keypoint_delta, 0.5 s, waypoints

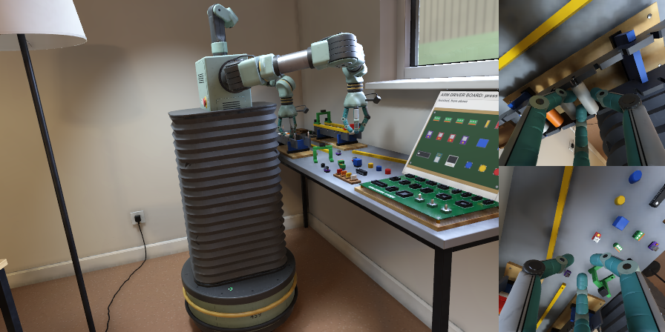R 413 233 1391, 1 100 0, -96 1 -27, 30, tips 0 -23 147, 20 12 147, -20 12 147. L 171 281 1689, 0 100 0, 26 0 -97, 22, tips 0 23 147, 14 -10 145, -14 -9 144. Base. Camera 1093, -2 24 97, 100 10 0

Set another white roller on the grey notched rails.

R500500500504500501496500499i500500500m500500500 L500501500502501492498501508t500503500i503499500m496498501 B500500500
